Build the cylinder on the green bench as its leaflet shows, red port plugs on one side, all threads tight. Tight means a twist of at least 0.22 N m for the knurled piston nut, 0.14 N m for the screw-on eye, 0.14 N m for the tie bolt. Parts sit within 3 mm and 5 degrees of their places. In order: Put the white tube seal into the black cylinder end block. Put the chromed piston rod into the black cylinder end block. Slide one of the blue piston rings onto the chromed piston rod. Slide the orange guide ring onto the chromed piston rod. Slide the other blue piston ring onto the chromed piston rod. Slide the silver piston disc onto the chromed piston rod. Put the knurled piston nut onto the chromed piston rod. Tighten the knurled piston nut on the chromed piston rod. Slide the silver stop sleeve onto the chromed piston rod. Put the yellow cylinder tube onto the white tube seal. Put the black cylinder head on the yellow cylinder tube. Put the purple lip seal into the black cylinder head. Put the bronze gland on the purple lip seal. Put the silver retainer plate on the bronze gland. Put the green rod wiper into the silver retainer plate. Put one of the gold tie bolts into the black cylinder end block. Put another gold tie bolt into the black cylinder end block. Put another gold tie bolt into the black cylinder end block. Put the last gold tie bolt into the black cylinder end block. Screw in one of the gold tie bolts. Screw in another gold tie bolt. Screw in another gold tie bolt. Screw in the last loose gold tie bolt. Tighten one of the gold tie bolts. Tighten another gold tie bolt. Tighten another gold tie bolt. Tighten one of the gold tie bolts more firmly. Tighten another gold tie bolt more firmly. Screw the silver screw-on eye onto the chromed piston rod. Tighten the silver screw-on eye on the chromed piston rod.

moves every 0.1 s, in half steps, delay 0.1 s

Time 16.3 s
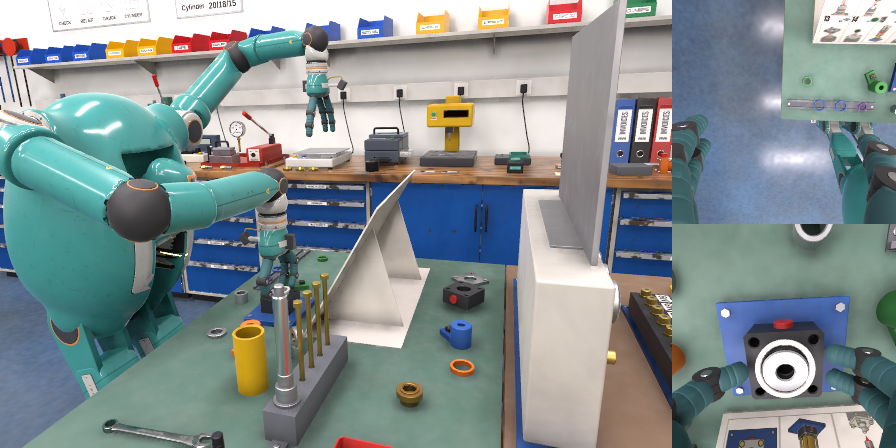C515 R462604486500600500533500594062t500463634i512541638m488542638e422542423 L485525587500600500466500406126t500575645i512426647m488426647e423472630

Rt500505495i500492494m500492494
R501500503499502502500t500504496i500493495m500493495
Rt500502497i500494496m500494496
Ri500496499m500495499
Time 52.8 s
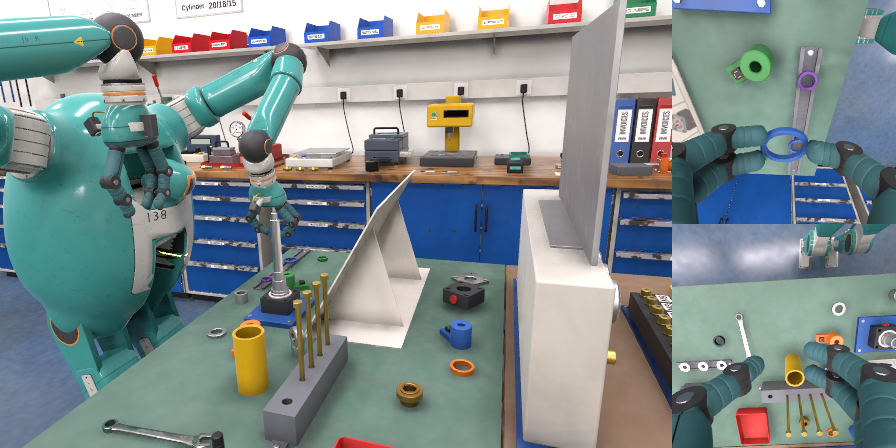C515 R421539426500600500534500594035t500474645i512525646m488525646e361493383 L458582527510596528406500533030t500526629i512479630m488477631e468481568

L509416437e479464476
L507416437e477466473
L505422436e479472468
L507432429e481480458
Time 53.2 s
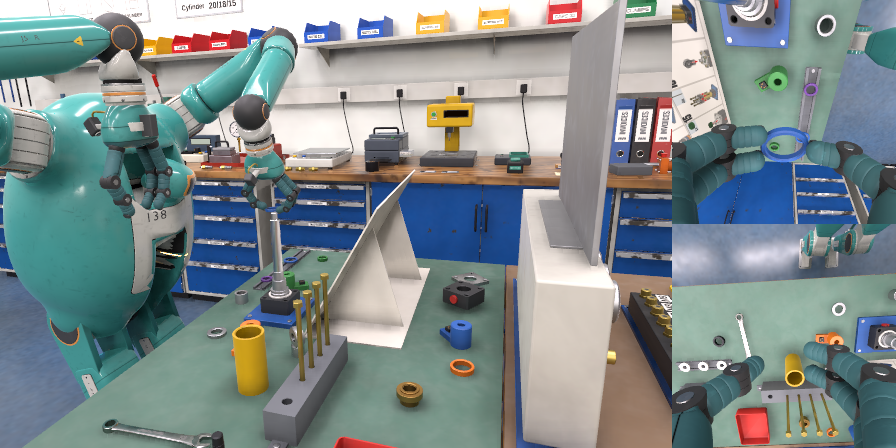C515 R421539426500600500534500594035t500474645i512525646m488525646e361492383 L459563513509596528406500533030t500526629i512479630m488477631e463473562

L511448419e483492444
L513472413e487506432
L512494415e489518427
L508510433
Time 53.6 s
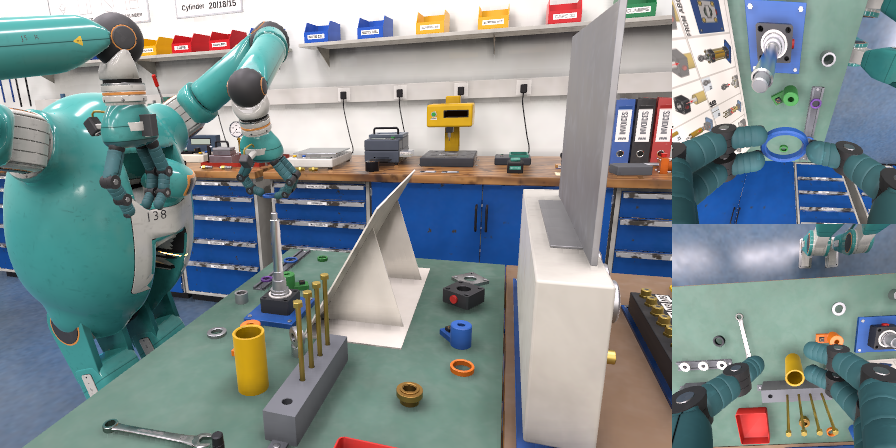C515 R421539426500600500534500594035t500474645i512525646m488525646e361492383 L462554495509595528406499533030t500526629i512479630m488477631e459471550

L506512458
L502510482
hold
hold
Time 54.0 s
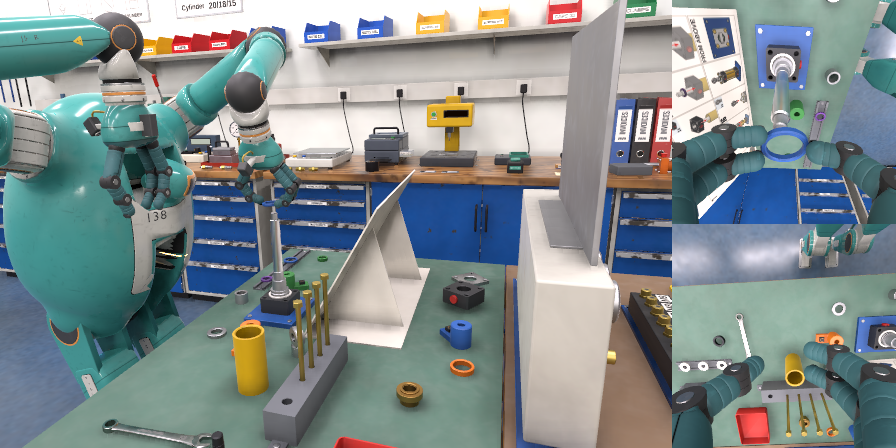C515 R421539426500600500534500594035t500474645i512525646m488525646e361492383 L462556487509595528406499533030t500526629i512479630m488477631e458475540

L502500501498500499500
hold
L500502500
L503512499502500505500
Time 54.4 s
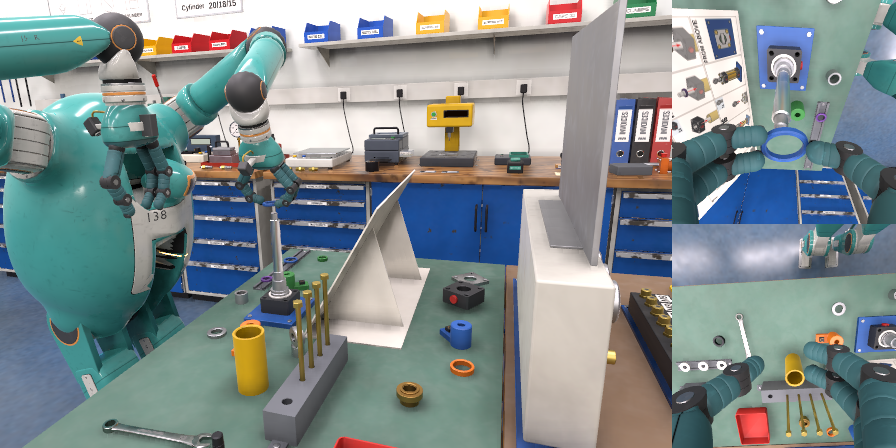C515 R421539426500600500534500594035t500474645i512525646m488525646e361492383 L463556487510596528406500533030t500526629i512479630m488477631e458475541

L503524497503500510500
L503532497502498507500t500493497i500502500m500507497
L502536501
L500536500502500501500
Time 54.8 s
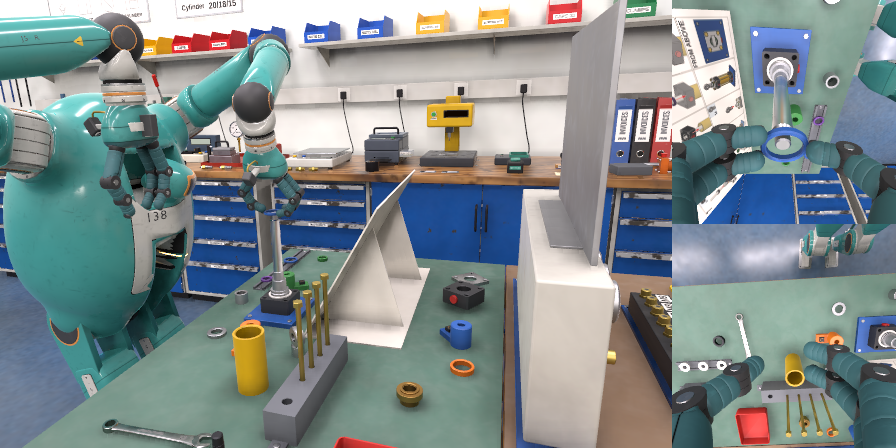C515 R421539426500600500534500594035t500474645i512525646m488525646e361492383 L463561486505596529406495532030t500526629i512479630m488477631e460479539

L499540497503502499500
L499548496505500498500
L499558497510500497500e495530465
L500562500510500495500
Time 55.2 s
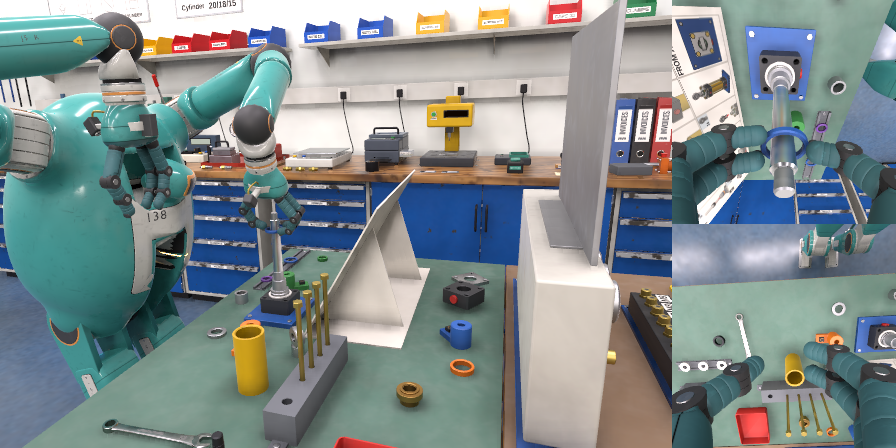C515 R421539426500600500534500594035t500474645i512525646m488525646e361492383 L463571486506594533406495532030t500526630i512479630m488477631e461484536

L500562500508500496500
L500562500
L502560501
L501548498
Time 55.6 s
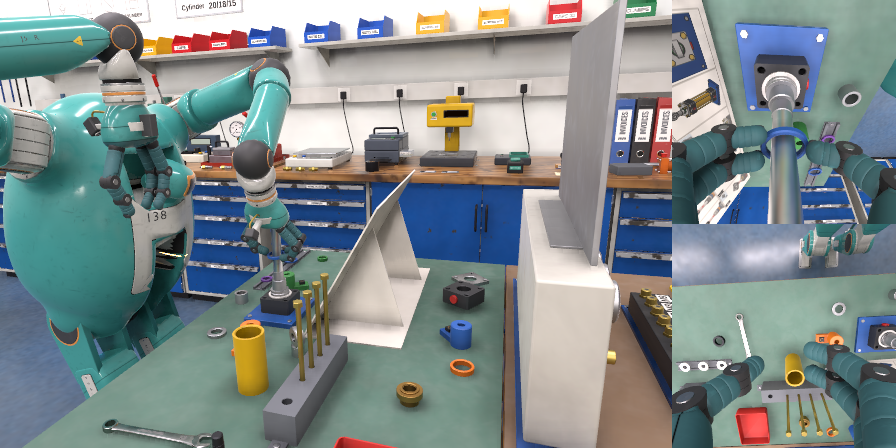C515 R421539426500600500534500594035t500474645i512525646m488525646e361492383 L463585486508592537405495532030t500526630i512479630m488477631e460493529

L501536498
L500526500
L499520502
L500516500
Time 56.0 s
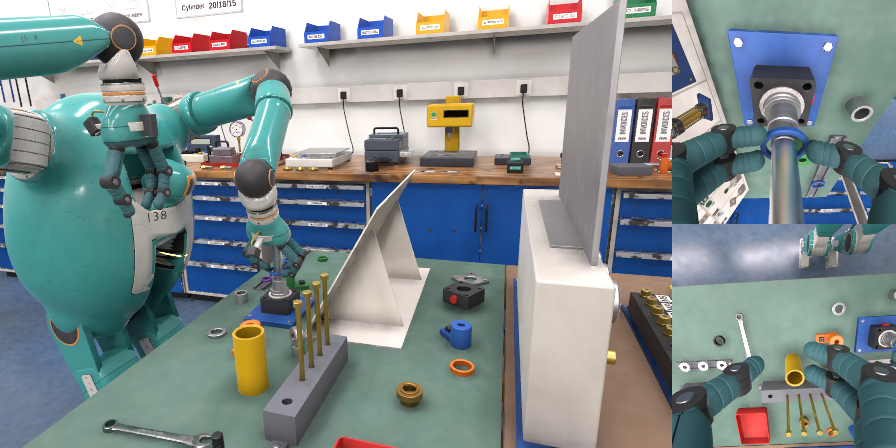C515 R421539426500600500534500594035t500474645i512525646m488525646e361492383 L463593486508593537405495532030t500526630i512479630m488477631e461499527

L500514500
L500508500
hold
hold
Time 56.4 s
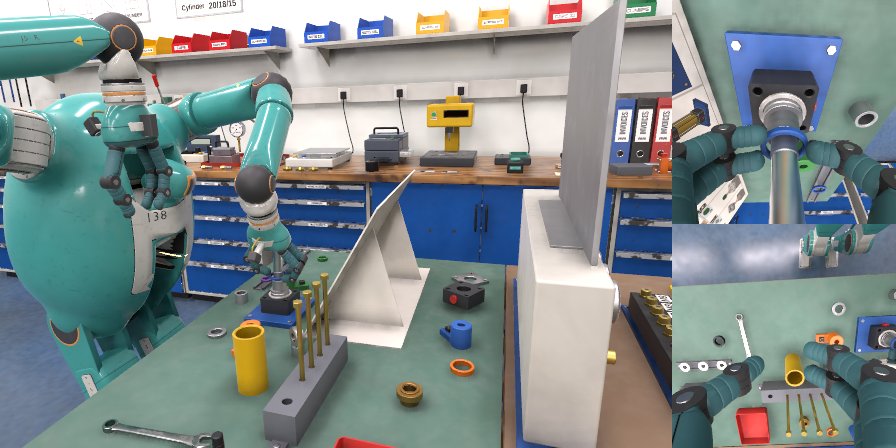C515 R421539426500600500534500594035t500474645i512525646m488525646e361492383 L463595486508593537405495532030t500526630i512479630m488477631e461501527

L500502500
L499504502
L499506502
L500506500
L501504498
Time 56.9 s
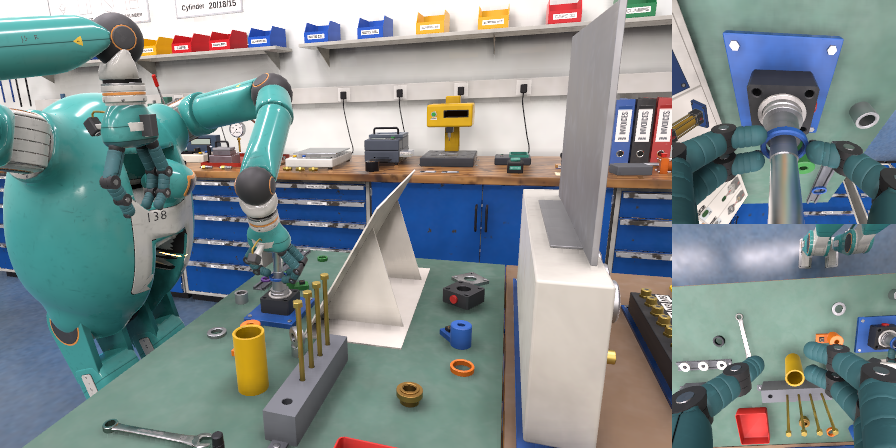C515 R421539426500600500534500594035t500474645i512525646m488525646e361492383 L463596486508593537405495532030t500526630i512479630m488477631e461501527

L500504500
L502506501
L502508501
L499510502
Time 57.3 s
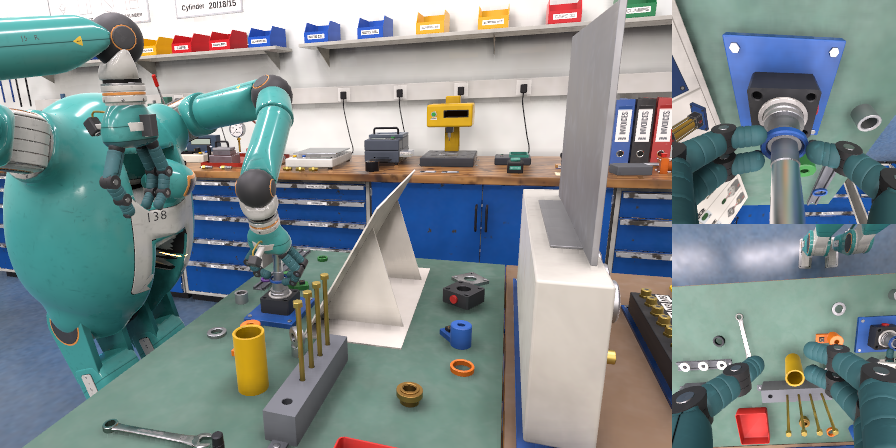C515 R421539426500600500534500594035t500474645i512525646m488525646e361492383 L463597486508593537406495532030t500526630i512479630m488477631e461502527

L500510500
L500510500
L502510501
L502510501
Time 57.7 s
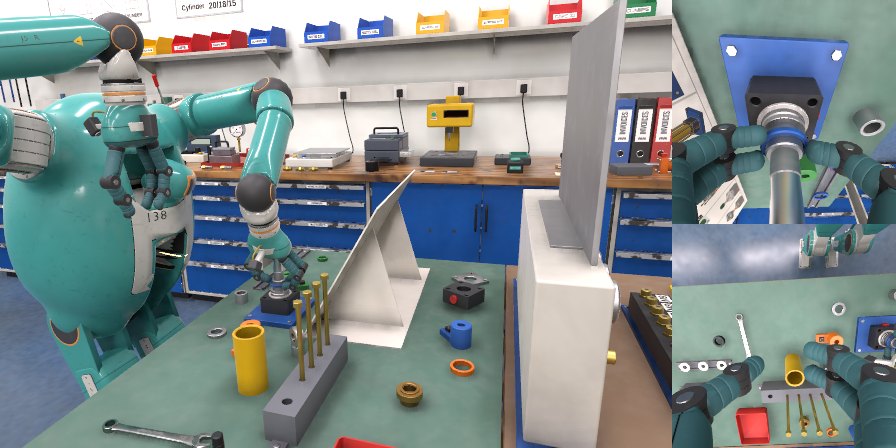C515 R421539426500600500534500594035t500474645i512525646m488525646e361492383 L463599486508593537406495532030t500526630i512479630m488477631e461503526

L500510500
L500508500
hold
hold
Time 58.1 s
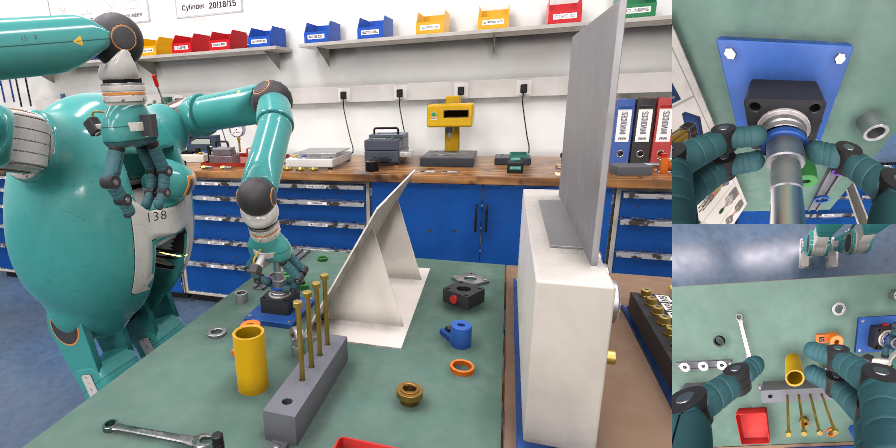C515 R421539426500600500534500594035t500474645i512525646m488525646e361492383 L463601486508593537405495532030t500526630i512479630m488477631e461505526

L500500500
hold
hold
hold
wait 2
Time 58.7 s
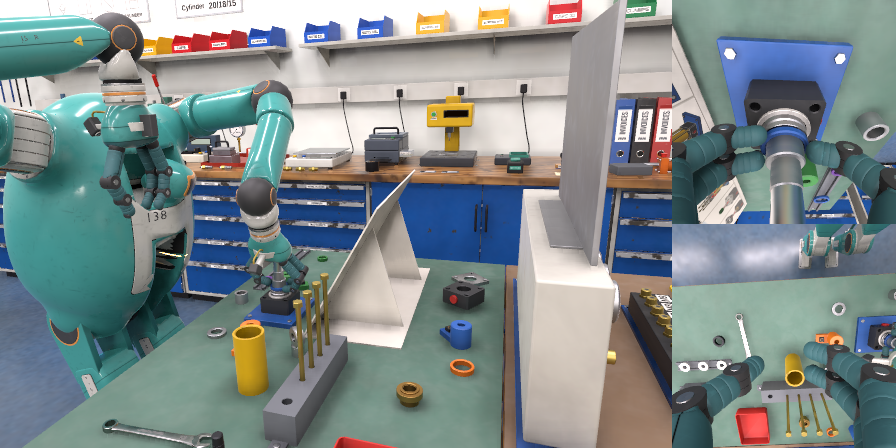C515 R421539426500600500534500594035t500474645i512525646m488525646e361492383 L463601486508593537405495532030t500526630i512479630m488477631e461505526

Lt500496498i500501500m500504498
L499500502t500499500i500501500m500501500
Lt500501500i500499500m500499500
Lt500503500i500497500m500497500
Lt500505500i500496500m500495500
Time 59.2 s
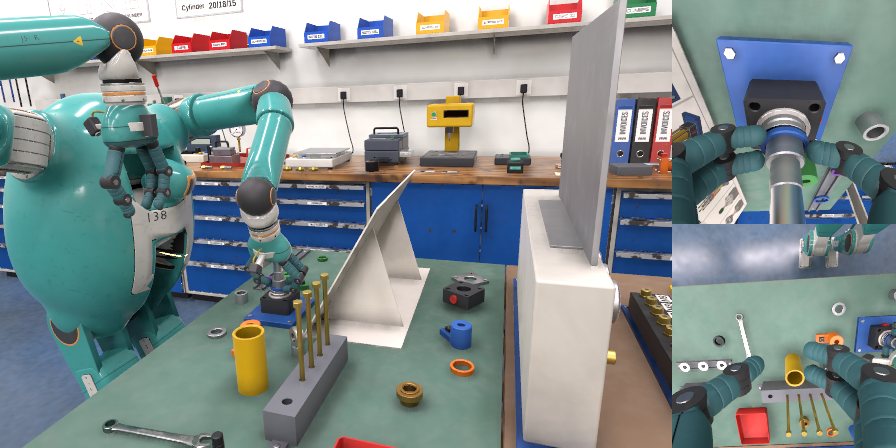C515 R421539426500600500534500594035t500474645i512525646m488525646e361492383 L463601486508593537406495532031t500526630i512478630m488477631e461505526

L500500500t500507500i500491500m500492500
Li500491500m500493500
hold
Lt500501500i500497500
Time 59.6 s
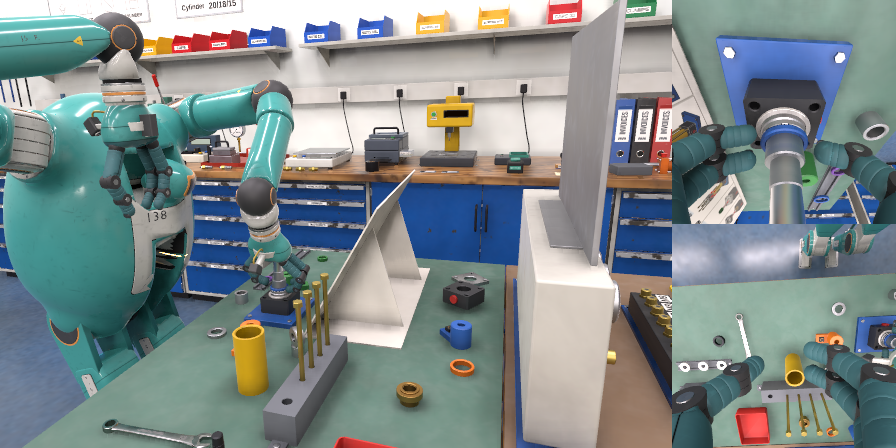C515 R421539426500600500534500594035t500474645i512525646m488525646e361492383 L463601486508593537405495532046t500533630i512470631m488470631e461505526

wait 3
Rt500498501i500502501m500502501
Rt500487504i500512503m500512503
Rt500472505i500525504m500528504
Rt500460501i500540501m500541500
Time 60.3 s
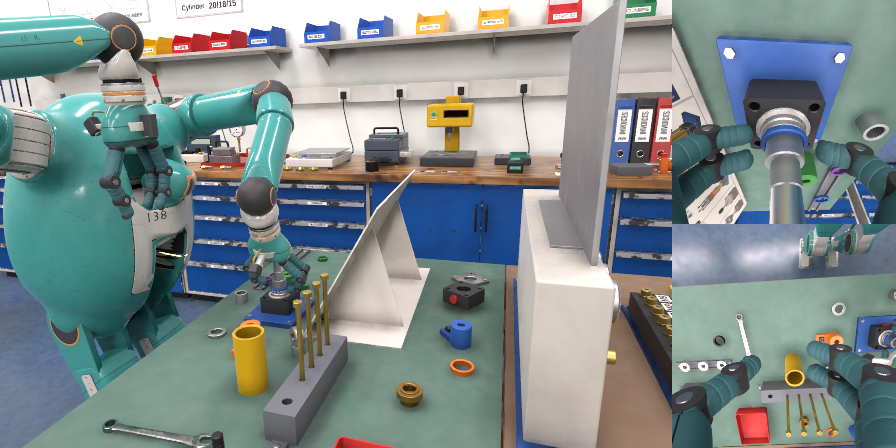C515 R421539426500600500534500594047t500467648i512531648m488532649e361492383 L463601486508593537405495532048t500533630i512468631m488468631e461505526

Rt500463497i500538498m500533498
Rt500477496i500526496m500524496
Rt500489496
Rt500496498
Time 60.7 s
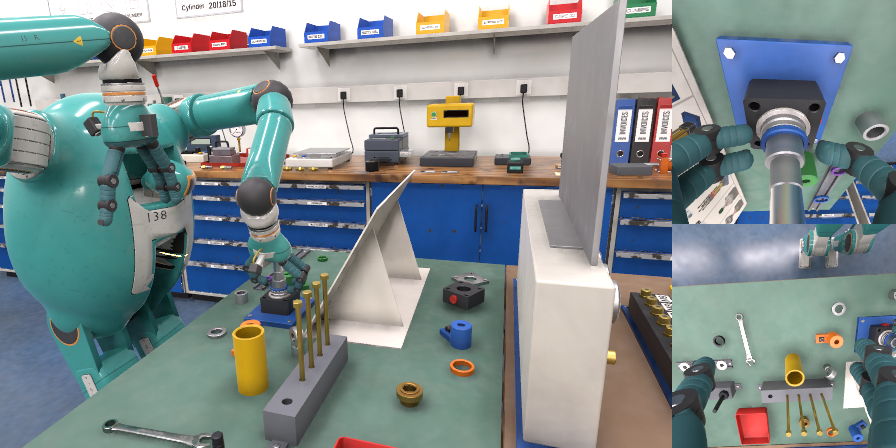C515 R421539426500600500534500594126t500427647i512572648m488570648e361492383 L463601486508593537406495532048t500533630i512468631m488468631e461505526

hold
Rt500507500i500493500m500493500 L498496495501500498500
Rt500512500i500488500m500488500 L495488484500502494500
Rt500512499 L488478473499504491500
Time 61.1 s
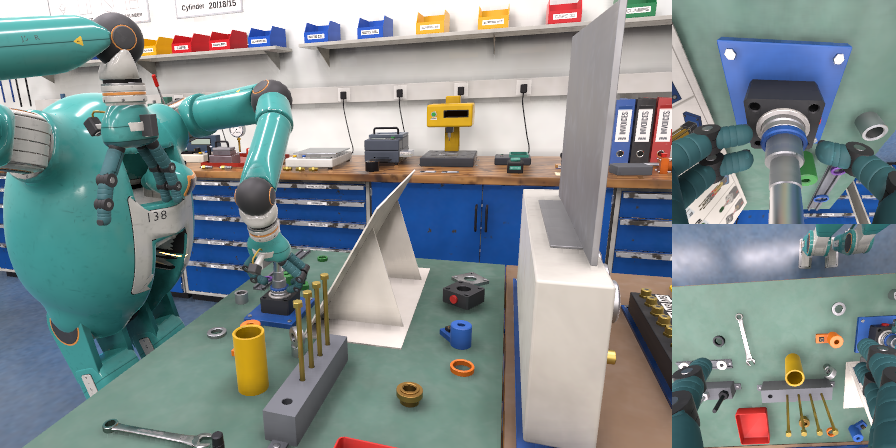C515 R421539426500600500534500594124t500429646i512570647m488569648e361492383 L463600485509592537405496532048t500533630i512468631m488468631e461505525

Rt500509499i500491499m500491499 L484468465
Rt500507499i500490499m500490499 L486454461499500497500
Rt500506500i500490499m500490499 L484436459499498497500
Rt500505500i500489500m500489500 L488418468496494499500
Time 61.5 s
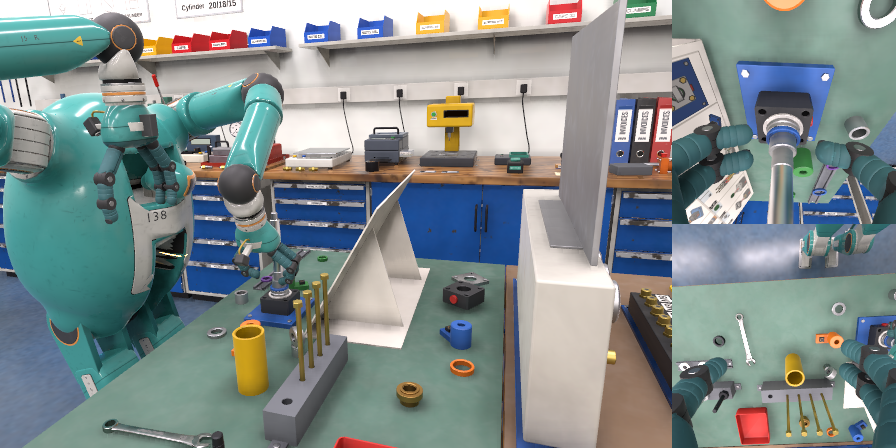C515 R421539426500600500534500594098t500441645i512556647m488556647e361492383 L460591477513592536406500534048t500533630i512468631m488468631e457501521

Rt500506500i500488497m500488497 L496402486494488500500
Rt500507500i500487493m500487493 L503394499492486499500
Rt500508500i500487488m500487488 L503392499490486499500e493432532
R513500500501494498500t500509499i500489487m500489487 L501392498492486499500e490434530
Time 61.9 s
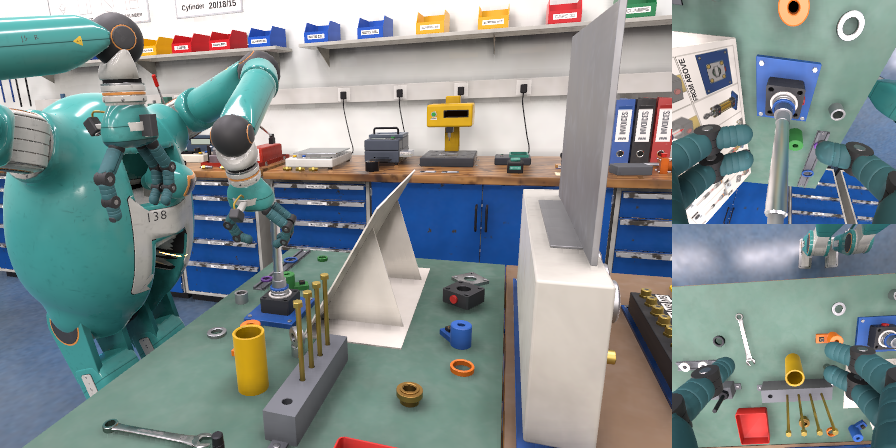C515 R421539426500600500534500594075t500449645i512540642m488540642e361492383 L459570474511594532403503525048t500533630i512468631m488468631e455489524

R539500503501482496500t500509495i500496493m500496493 L500392500492486499500e490440530
R567502508503468492500t500509492i500497495m500497495 L502402513492486499500e497446541
R587498513504458489500t500510488 L507406536490484499500e502442564
R596498516504454489500t500505493 L508432564489482501500e513450587
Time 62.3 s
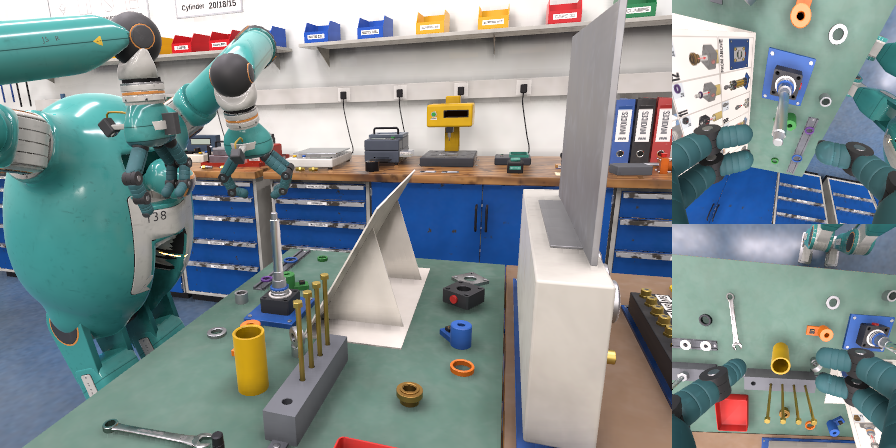C515 R432539427504600502516497599055t500460640i512532632m488532632e367494383 L459546476509596526401505514048t500533630i512468631m488468631e453475532

R602498516502452488500t500503495 L510464590489484502500e521462606
R604500516502452488500t500502496 L511492603490486503500e523476618
R602500516503454486500t500503497 L512500608491486501500e516484620
R600502515505452487500t500502501i500498499m500498499 L512504608490486503500e509492621
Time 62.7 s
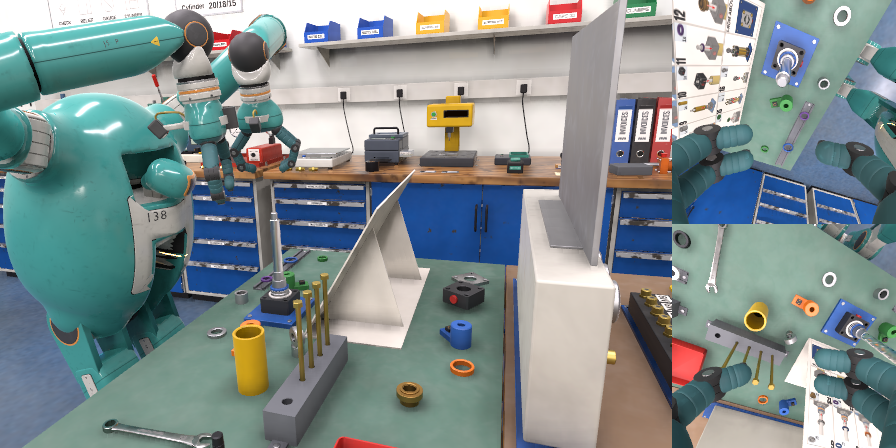C515 R454539431510599508479495598049t500466631i512531631m488531631e384497387 L462540496506598518400505502048t500533630i512468631m488468631e457466554

R599500515505452487500t500499502i500501500m500501500 L512502608490486503500
R599500515503452486500t500501498i500501500m500501500 L511500609491486501500
R600500515503452486500t500501497 L513498610491486501500
R599498515502454488500 L511498609492486504500e473516622
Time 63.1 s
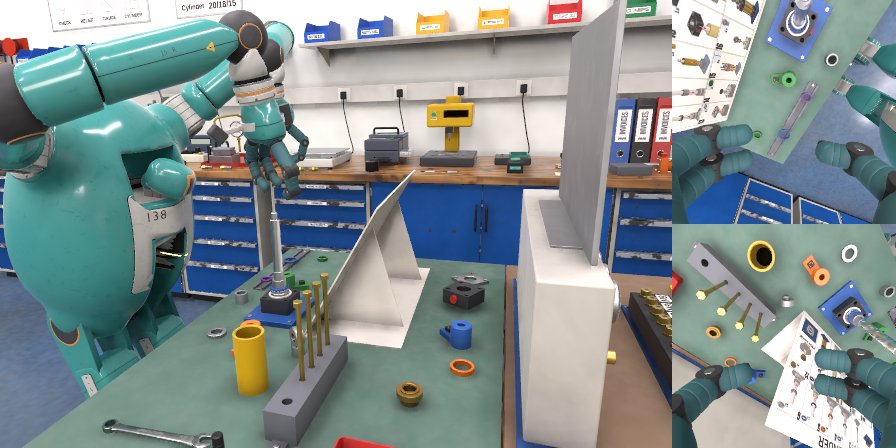C515 R477539434515598516445495583048t500467631i512532630m488531630e400501395 L464540520503599510400504491048t500533630i512468631m488468631e458466583

R590498514502456488500 L509500609492486504500e463522622
R576498511502462488500 L509500604491488501500e457532614
R558496509501472490500 L509498598491488501500e452534604
R538498507500482494500 L507498585493490502500
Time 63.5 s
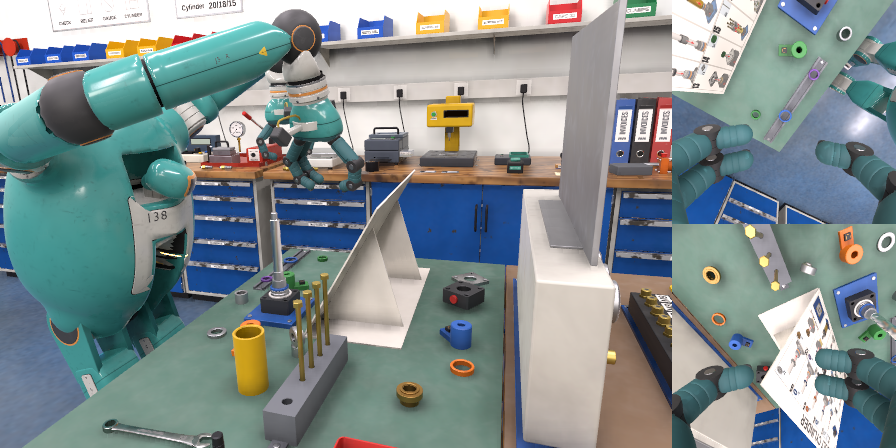C515 R495539437516596523422498562047t500468629i512532630m488532630e414503407 L466540543501600503402501481048t500533630i512468631m488468631e450471610

R516496501 L508498564496492501500
L507502541497494501500
R501502498 L502500518
L501500503
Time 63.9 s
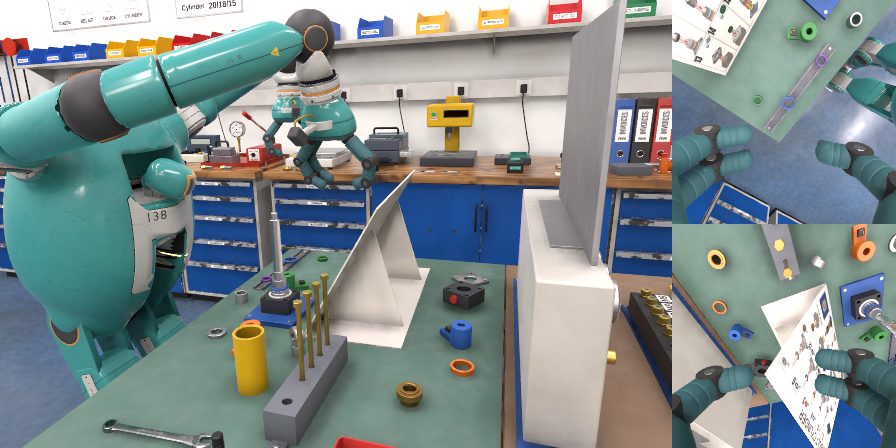C515 R499539437517596524418500558047t500468629i512532630m488532630e418503412 L468540556500600499403499475048t500533630i512468631m488468631e442478625

hold
hold
B503500500
B513500501
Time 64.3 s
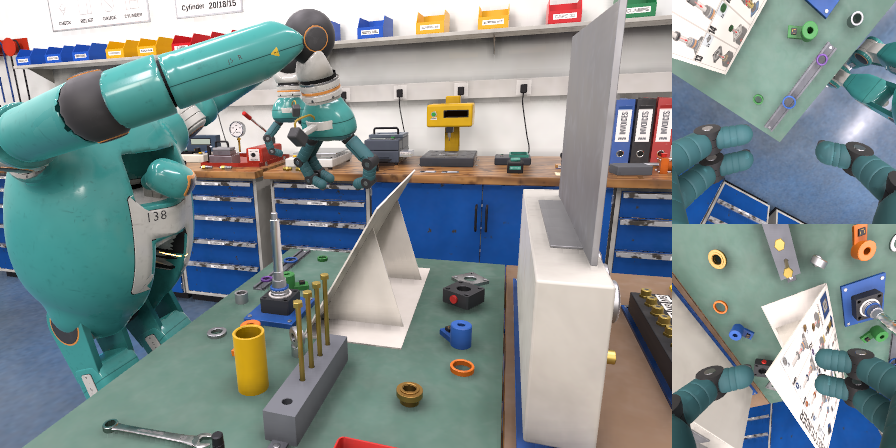C515 R499539438517596524419500558047t500468629i512532630m488532630e418503412 L468540556500600499403500475048t500533630i512468631m488468631e442479625

B527501501
L510502497502500501500 B541501502
L511504498 B551501502
B556501502
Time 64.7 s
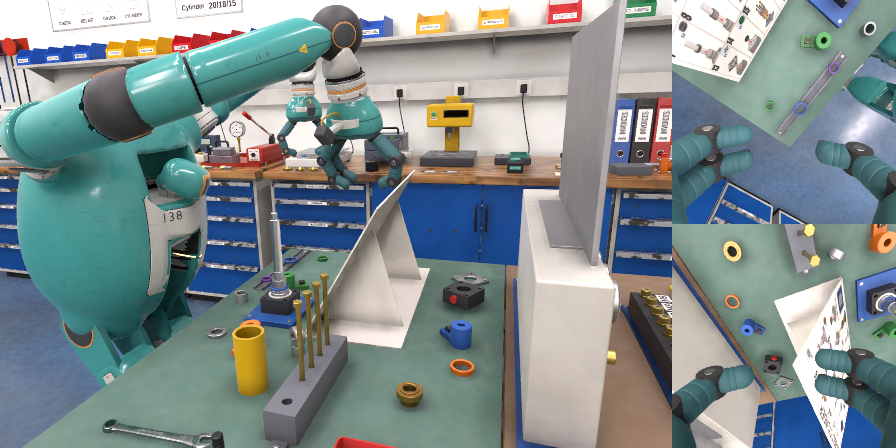C515 R512538434517596524418500558047t500468629i512532630m488532630e428503408 L480540552500600500403500475048t500533630i512468631m488468631e451478622

B557501502
B552501502
B543501502
B531500502
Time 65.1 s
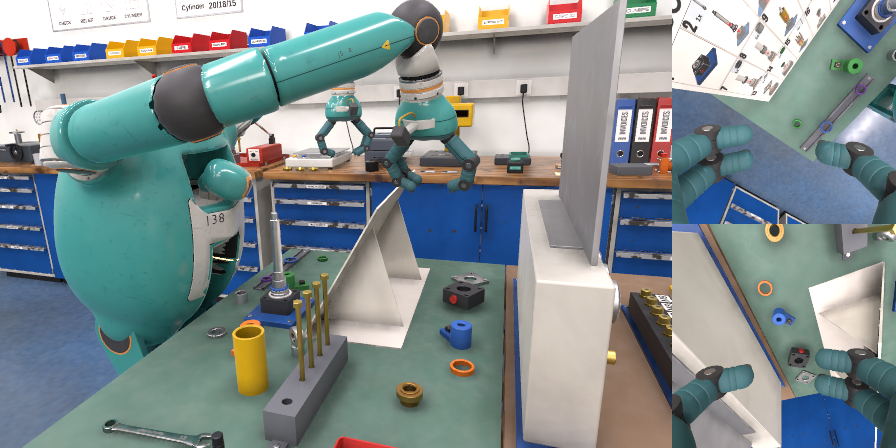C515 R536539427517596524418500557047t500468629i512532630m488532630e452503401 L504540544500600500403500474048t500533630i512468631m488468631e474478615

B516500501
hold
hold
hold
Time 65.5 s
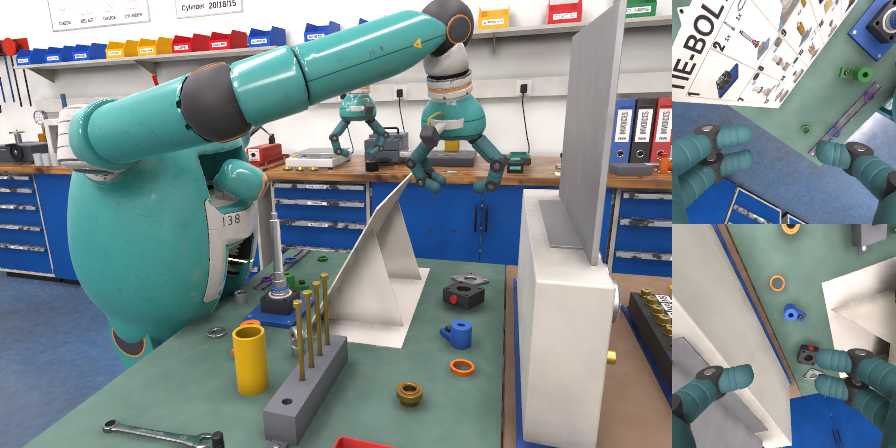C515 R542539425517596524418500557047t500468629i512532630m488532630e461503398 L509540543500600500403500474048t500533630i512468631m488468631e482478612

hold
hold
hold
hold
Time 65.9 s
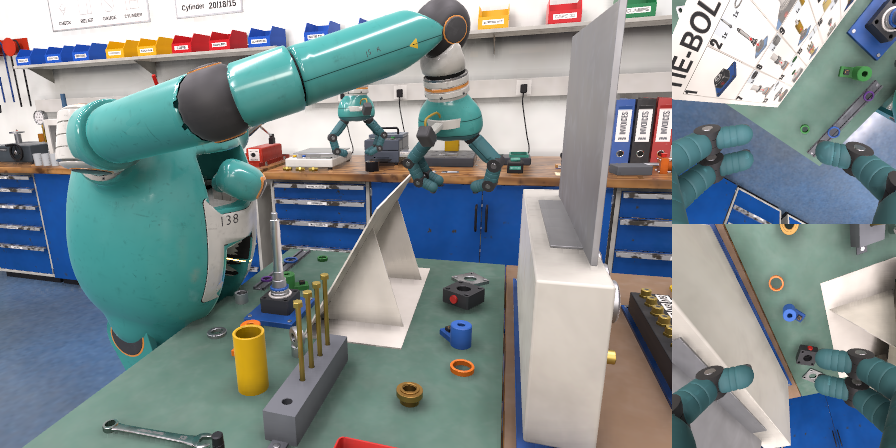C515 R542539425516596524418500557047t500468629i512532630m488532630e461503398 L509540543500600500403500474048t500533630i512468631m488468631e482478612

hold
hold
hold
R500526500
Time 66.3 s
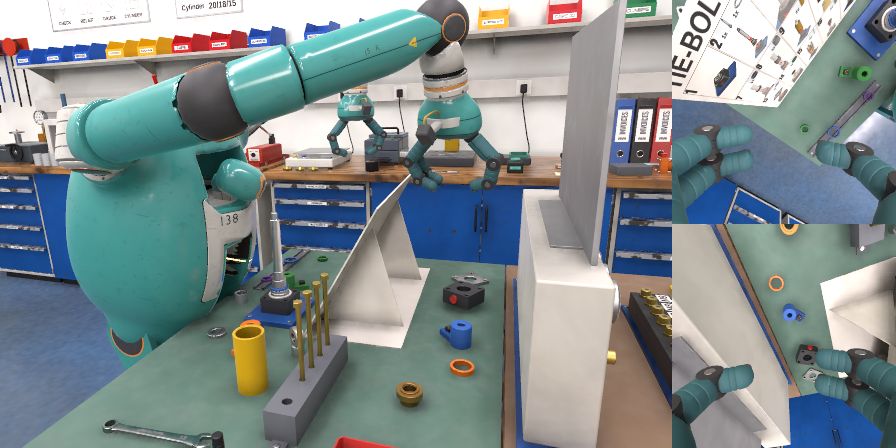C515 R541539425517596524418500557047t500468629i512532630m488532630e461503398 L509540543500600500403500474048t500533630i512468631m488468631e482478612

R499554502
R502576501
R504586499
R504594499
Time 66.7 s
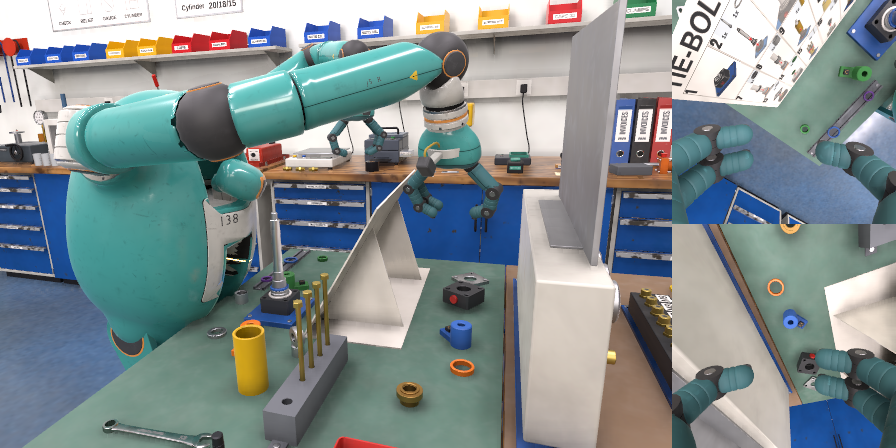C515 R542551425517596524418500557047t500468629i512532630m488532630e460509396 L509540543500600500403500474048t500533630i512468631m488468631e482478612

R504594501e496544492
R502596501e496544494
R501596498e496548499
R501596496e497548503
